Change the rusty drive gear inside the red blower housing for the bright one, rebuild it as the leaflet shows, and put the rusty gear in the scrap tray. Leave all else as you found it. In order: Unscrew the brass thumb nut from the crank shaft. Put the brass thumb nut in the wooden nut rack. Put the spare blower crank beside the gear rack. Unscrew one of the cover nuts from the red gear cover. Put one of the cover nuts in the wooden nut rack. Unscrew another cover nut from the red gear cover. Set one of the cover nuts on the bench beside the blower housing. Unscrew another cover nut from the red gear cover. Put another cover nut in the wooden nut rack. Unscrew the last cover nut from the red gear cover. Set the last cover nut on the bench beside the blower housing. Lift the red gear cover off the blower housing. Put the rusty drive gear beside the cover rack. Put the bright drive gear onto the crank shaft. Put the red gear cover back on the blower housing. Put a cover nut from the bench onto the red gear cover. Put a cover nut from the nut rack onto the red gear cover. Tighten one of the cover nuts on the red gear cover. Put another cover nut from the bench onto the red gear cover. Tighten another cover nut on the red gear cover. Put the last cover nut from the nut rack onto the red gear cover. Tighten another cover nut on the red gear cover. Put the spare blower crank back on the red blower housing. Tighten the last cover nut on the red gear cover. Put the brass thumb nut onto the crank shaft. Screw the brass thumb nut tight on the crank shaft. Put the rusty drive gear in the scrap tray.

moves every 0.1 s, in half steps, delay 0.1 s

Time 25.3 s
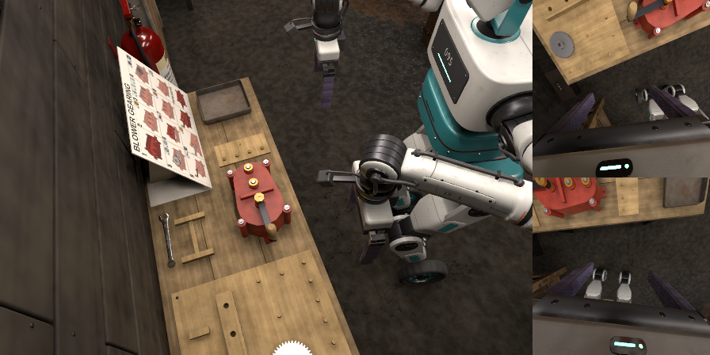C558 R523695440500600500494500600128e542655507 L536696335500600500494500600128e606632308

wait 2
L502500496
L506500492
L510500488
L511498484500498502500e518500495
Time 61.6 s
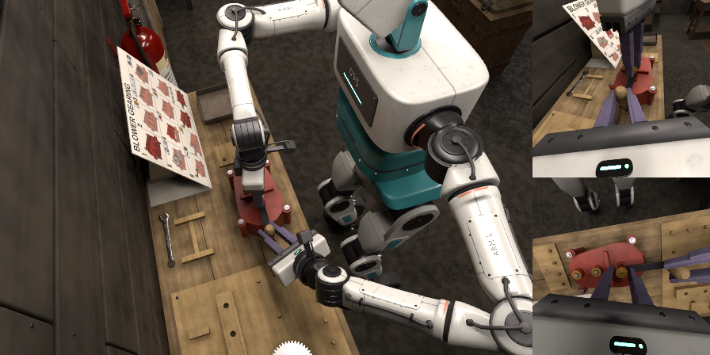C558 R479726373500600500489500401035e470648447 L484722349450553568580500559023e584662278

R500500500500616500500
R500500500500608500500
R502500500500568498500
R502500500500524498500
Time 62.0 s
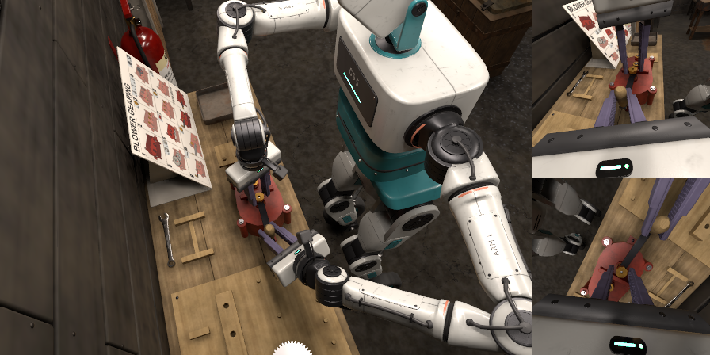C558 R479726373500600500418499443035e470646447 L484722349450553568580500559023e584662278

hold
hold
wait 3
R500502500
hold
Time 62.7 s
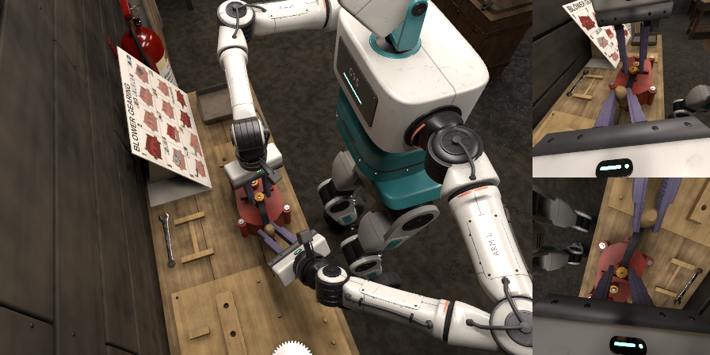C558 R479726373500600500412500452035e470646447 L484722349450553568580500559023e584662278

hold
hold
R500500500500500500466
hold
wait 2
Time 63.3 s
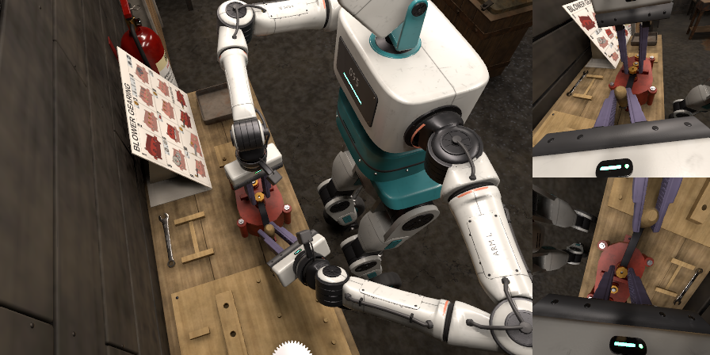C558 R479726373500600500412500452026e470646447 L484722349450553568580500559023e584662278

hold
hold
R500500500500474500500
R500500500500428500500
R500500500500394500500
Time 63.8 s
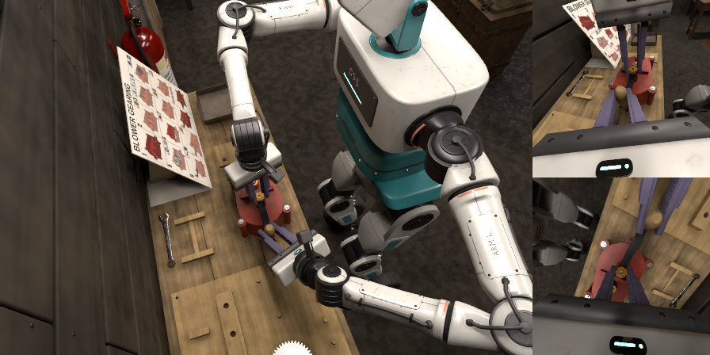C558 R479726373500600500421500439026e470647447 L484722349450553568581500559023e584662278

R500500500500384502500
R500500500500384502500
R500500500500384500500
R500500500498382500500
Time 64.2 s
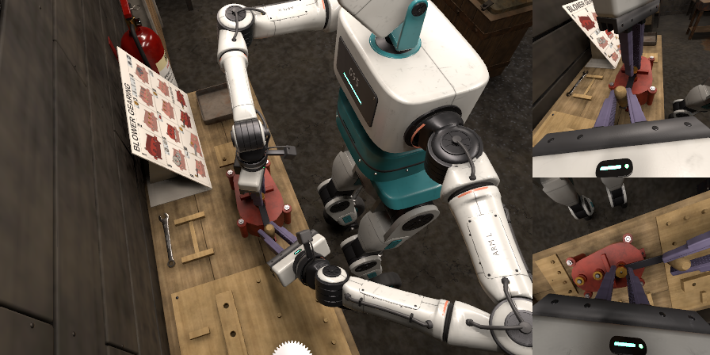C558 R479726373500600501495501400026e470649447 L484722349450553568581500559023e584662278

R500500500498382500500
R500500500498384500500
R500500498500384500500
R500500498500382500500
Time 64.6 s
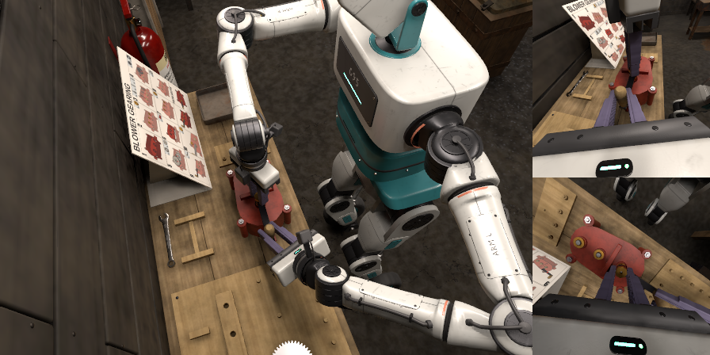C558 R479726373500600500574501433026e469651447 L484722349450553568580500559023e584662278

R500500500500382498500
R500500500498384498500
R500500500498384498500
R502500500500382500500
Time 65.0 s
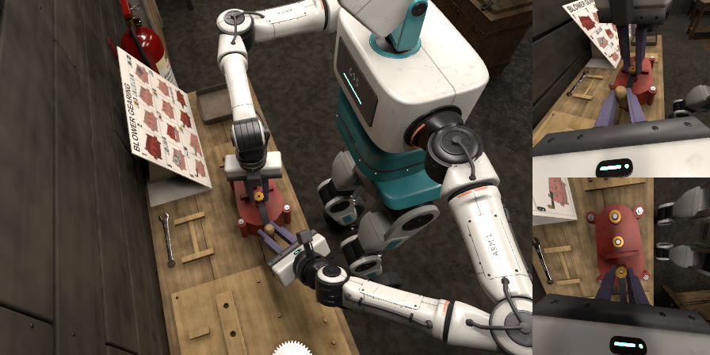C558 R479726373500600500599500515026e469652447 L483722349450553568580500560023e584662278

R502500500500382500500
R500500500500384500500
R500500500500384498500
R500500500502384500500
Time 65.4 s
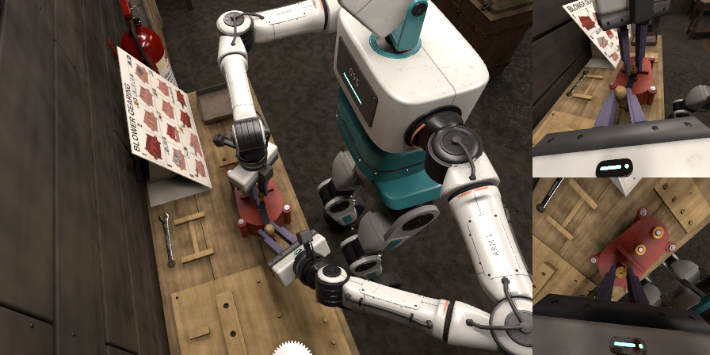C558 R479726373500600500551500586026e469654447 L484722349450553568580500560023e584662278

R500500500500382500500
R500500500500382500500
R500500500500384500500
R500498500500384500500
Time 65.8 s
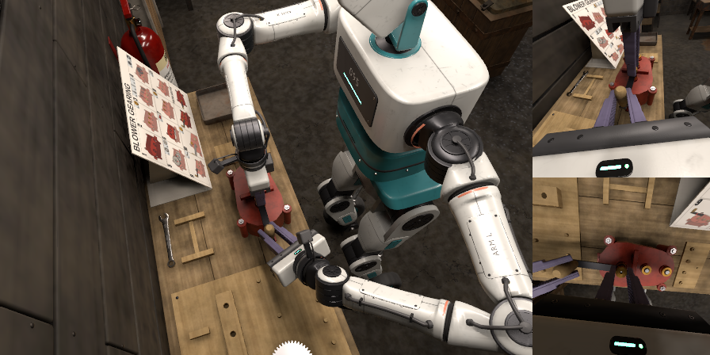C558 R479726373500600500465500594026e469655447 L484722349450553568580500560023e584662278

R500498500500382500500
R500500500500382500500
R500500500500384500500
R500498500500410502500
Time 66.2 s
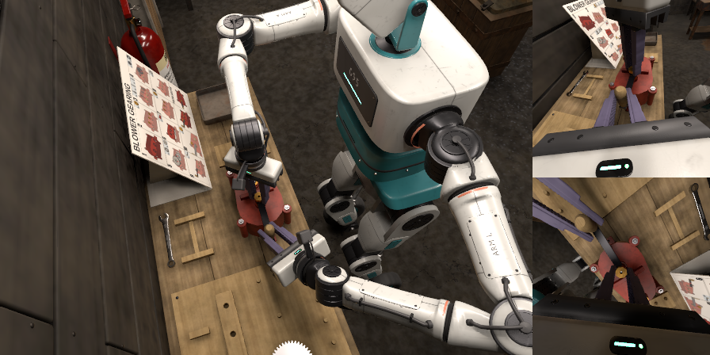C558 R479726373500600500405500532026e469656447 L484722349450553568580500560023e584662278

R500498500500456502500
hold
R500500500
hold
R500500500500500500515
R500500500500500500509
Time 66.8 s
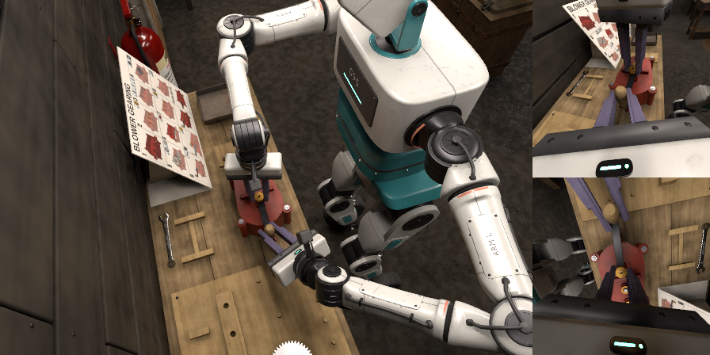C558 R479726373500600500400500503026e469656447 L484722349450553568580500559023e584662278

hold
hold
R500500500500526500500
R500500500500574500500
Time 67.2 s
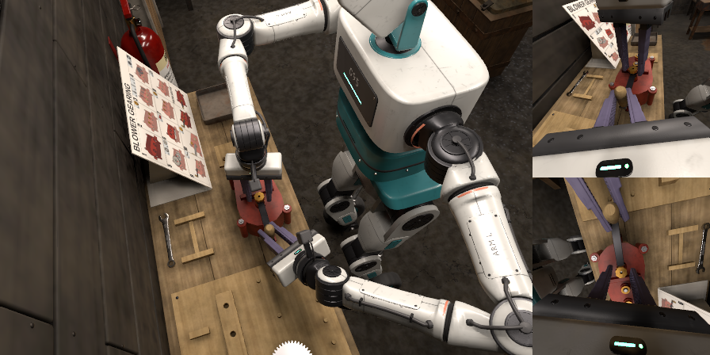C558 R479726373500600500400500503039e469656447 L484722349450553568580500559023e584662278

R500500500500606500500
R500500500500616500500
R500500500500616500500
R500500500500616500500
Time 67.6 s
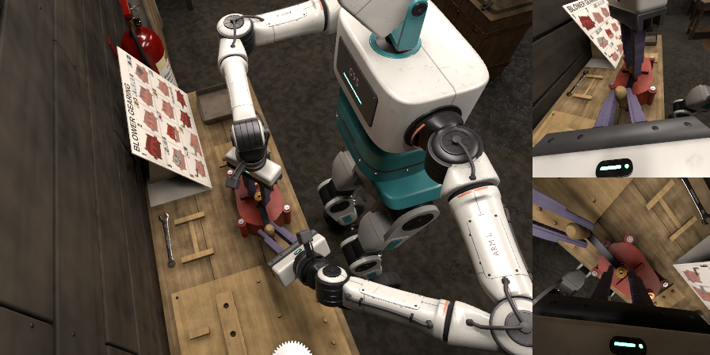C558 R479726373500600500425500566035e469655447 L484722349450553568580500559023e584662278

R502498500500616500500e500492502
R502498500500618500500
R500500500500618500500
R500502500498616500500
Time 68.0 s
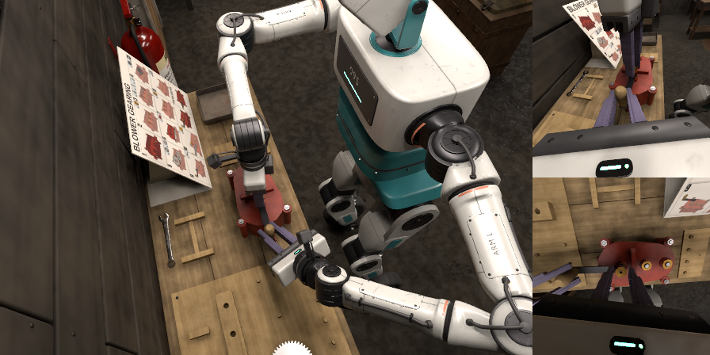C558 R479725373500600500504500600035e469654447 L484722349450553568580500559023e584661278

R500500500498616500500
R500500500500616500500
R498500500500618500500e502486498
R500500500500618500500
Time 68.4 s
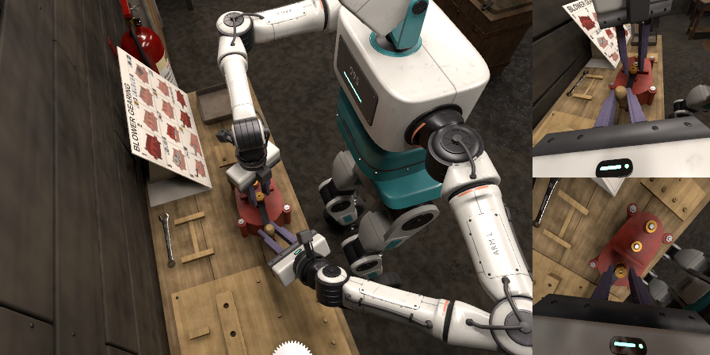C558 R479726373500600500580500561035e469654447 L484722349450553568580500559023e584661278

R500498500500616500500
R500498500500616500500
R500500500500616500500
R500500500500616500500
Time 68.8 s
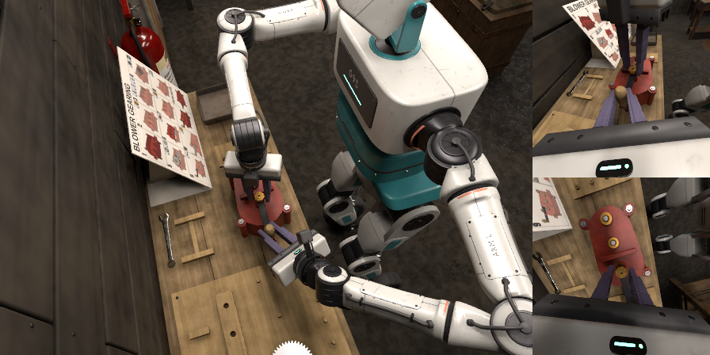C558 R479726373500600500597500476035e469651447 L484722349450553568580500559023e585662278

R500500500500618500500
R500500500500618500500
R500500500500616500500
R500500500500616500500
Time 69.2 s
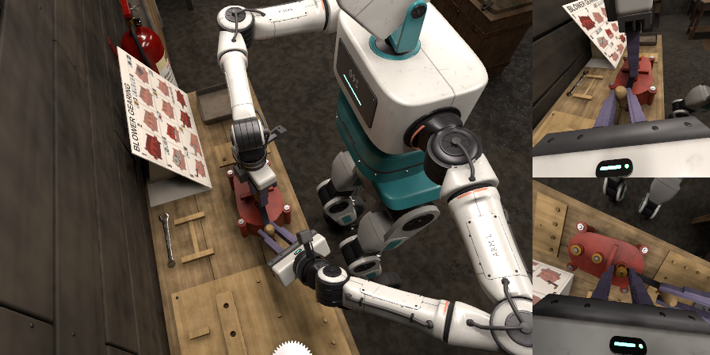C558 R479726373500600500543500410035e470650447 L484722349450553568580500559023e585662278

R500500500500616500500
R502500500500616500500
R502500500500616500500
R500500500500618500500
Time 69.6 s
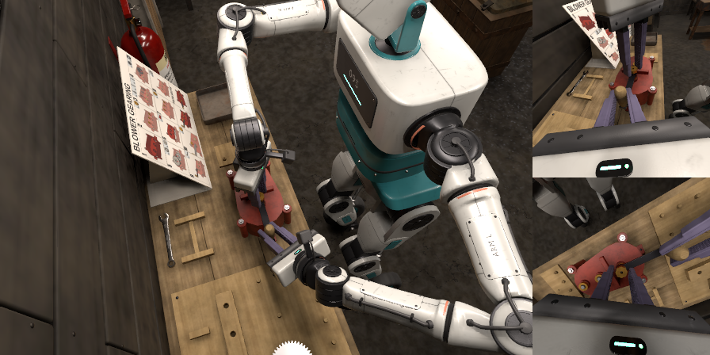C558 R479726373500600500458500409035e470648447 L484722349450553568580500559023e584662278

R500500500500592500500
R500500500500544500500
hold
hold
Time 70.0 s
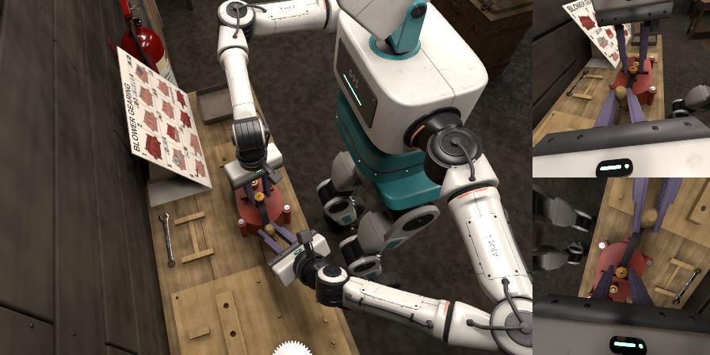C558 R479726373500600500412500452035e470646447 L484722349450553568580500559023e584662278

R500500500500498500465
hold
hold
hold
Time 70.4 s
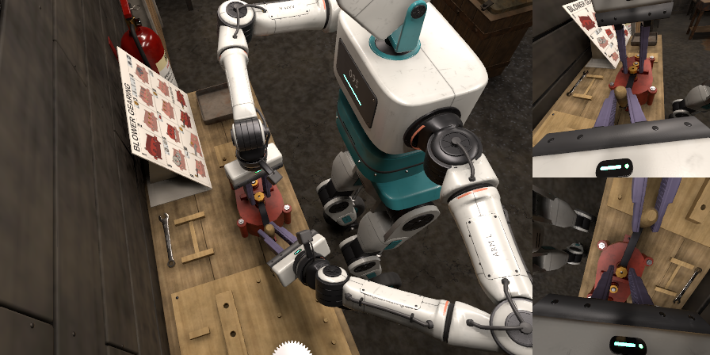C558 R479726373500600500412500452035e470646447 L484722349450553568580500559023e584662278

hold
hold
R500500500500492500500
R500500500500452500500
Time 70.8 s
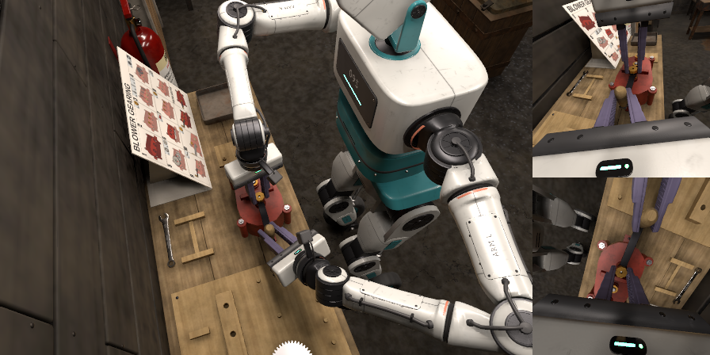C558 R479726373500600500413500451026e470646447 L484722349450553568580500559023e584662278

R500500500500408500500
R500500500500388500500
R500498500500384500500
R500498500500382500500
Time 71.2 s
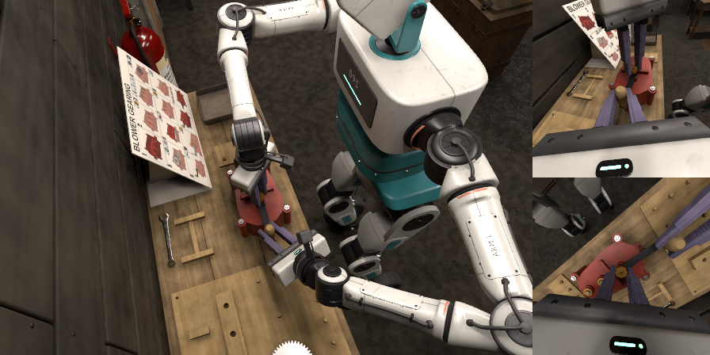C558 R479726373500600500463500407026e470648447 L484722349450553568580500559023e584662278

R500500500500382500500
R500500500500384500500
R500500500500384500500
R500498500500382500500
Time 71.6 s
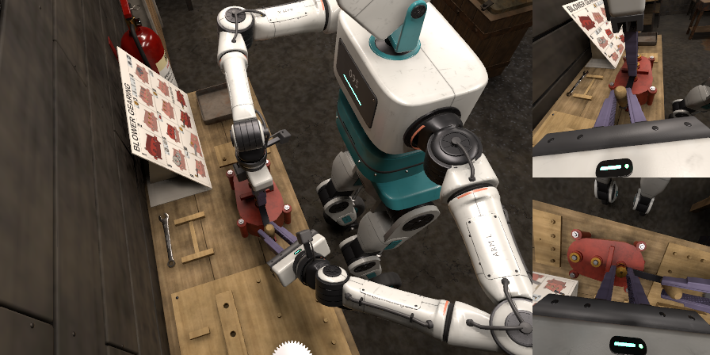C558 R479726373500600500548500412026e470650447 L484722349450553568580500559023e584662278

R500498500500382500500
R500500500498384500500
R500500500498384500500
R500500500500384500500
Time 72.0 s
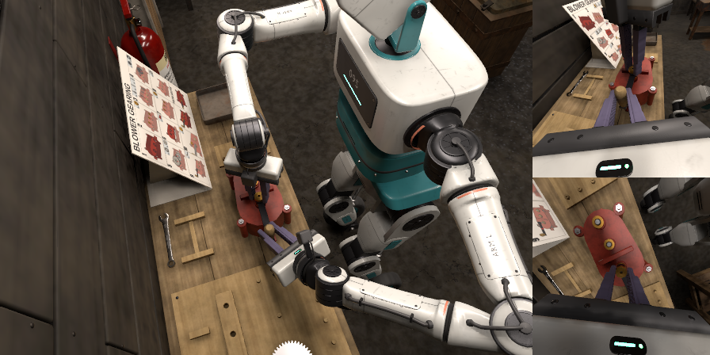C558 R479726373500600500598500482026e469652447 L484722349450553568580500560023e584662278

R500498500500382500500
R500498500500382500500
R500498500500384500500
R500500500500384500500
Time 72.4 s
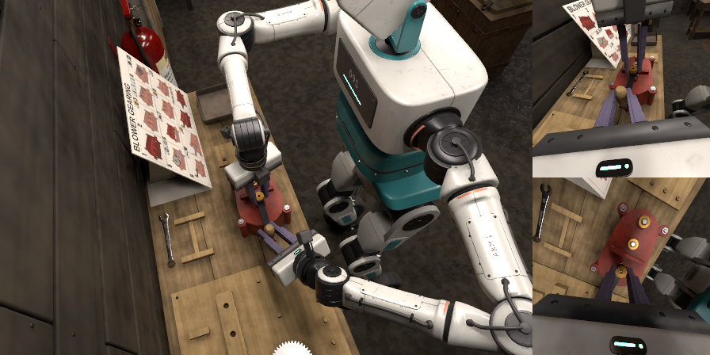C558 R479726373500600500576500565026e469654447 L484722349449553568580500560023e584662278

R500500500500384500500
R500498500500384500500
R500498500500382500500
R500498500500382500500
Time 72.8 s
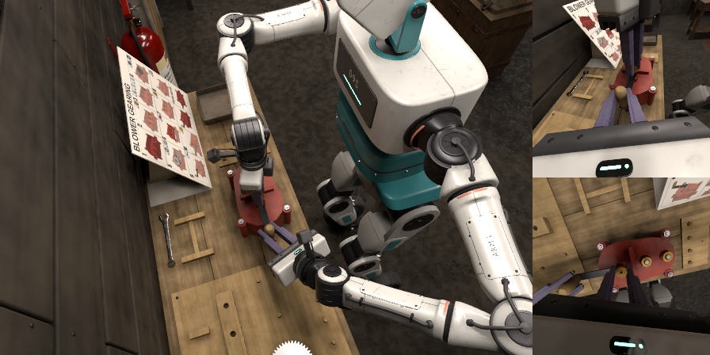C558 R479726373500600500498500600026e469655447 L484722349449553568580500560023e585662278

R500498500500384500500
R500498500500384500500
R500500500500382500500
R500500500500382500500
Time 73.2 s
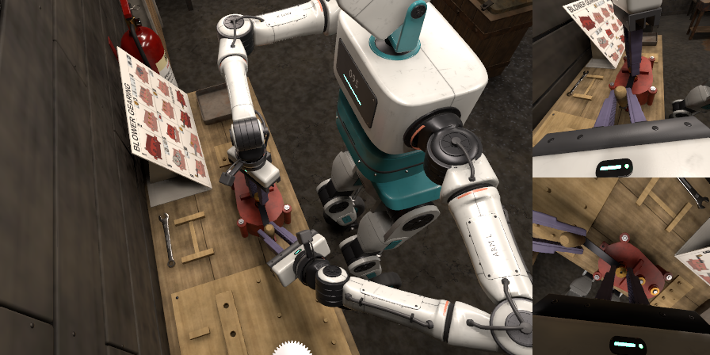C558 R479725373500600500421500562026e469656447 L484722349449553568580500560023e585662278

R500498500500392500500
R500498500500432500500
hold
hold
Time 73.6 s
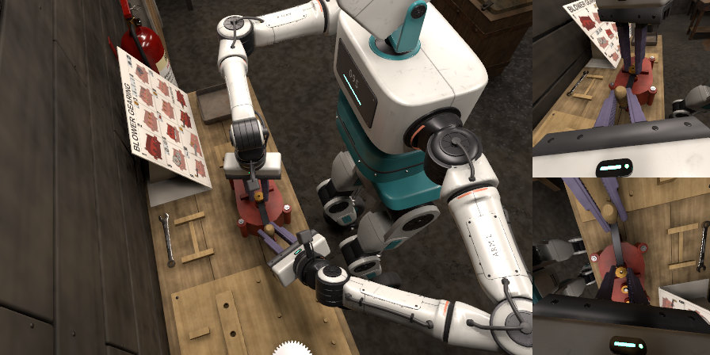C558 R479725373500600500400500503026e469656447 L484722349449553568580500560023e585662278

hold
R500500500500500502515
R500500500500500500510
R500498500500500500500
hold
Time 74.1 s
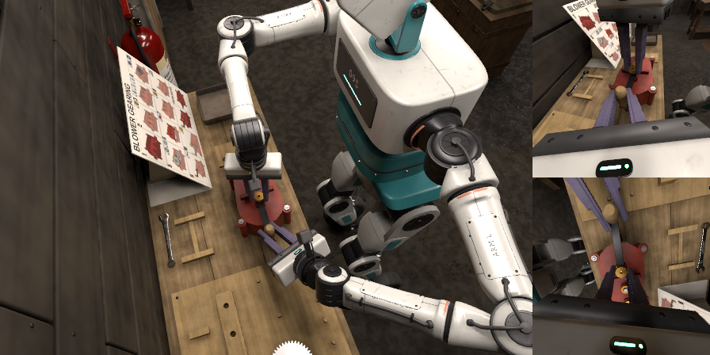C558 R479726373500600500400500503026e469656447 L484722349449553568580500560023e585662278

hold
hold
hold
hold
R500500500500526500500
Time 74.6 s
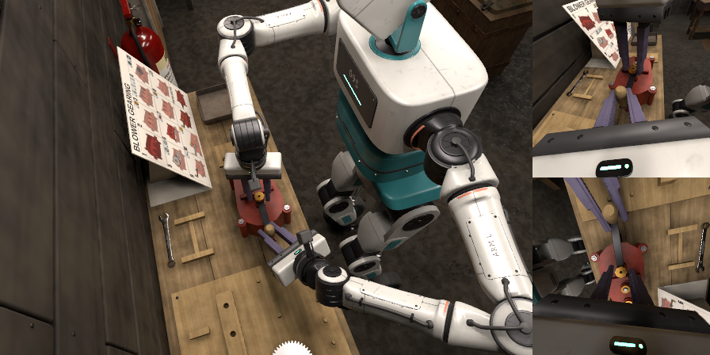C558 R479725373500600500400500503036e469656447 L484722349450553568580500559023e585662278

R500500500500574500500
R500500500500606500500
R500500500500616500500
R500500500500618500500
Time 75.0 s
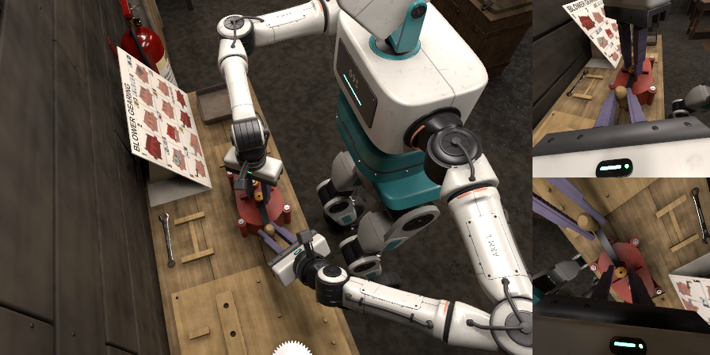C558 R479725373500600500413500549036e469656447 L484722349450553568580500559023e584662278

R500500500500618500500e500492500
R500500500500616500500
R500500500500616500500
R502500500500618500500
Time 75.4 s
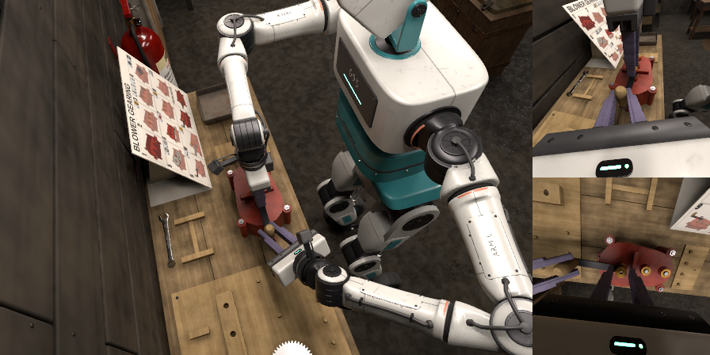C558 R479725373500600500483500598036e469655447 L484722349450553568580500559023e584662278

R500500500500618500500
R500500500500616500500
R500500500500616500500
R500500500500618500500e502486500
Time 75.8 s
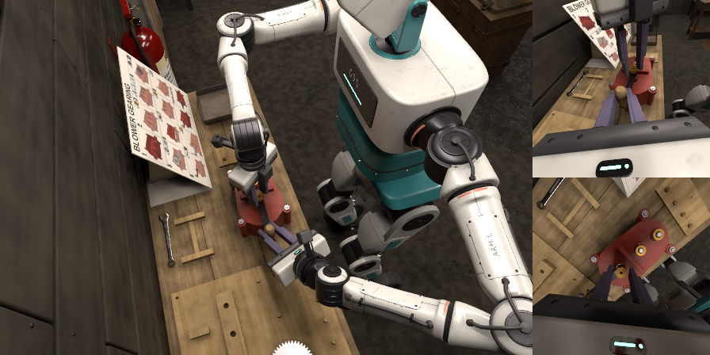C558 R479725373500600500565500576036e469654447 L484722349450553568580500559023e584662278

R500500500500618500500
R500498500500618502500
R500498500500618502500
R502500500500616500500
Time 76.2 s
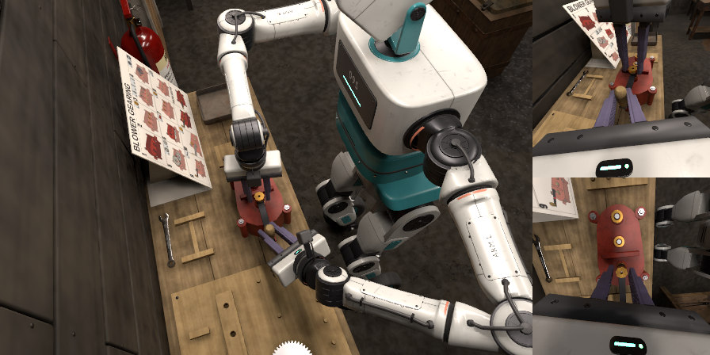C558 R478725373500600500600500496036e470652447 L484722349450553568580500560023e585663278

R500500500500616500500
R500500500500618500500
R500500500500618500500
R500500500500618500500
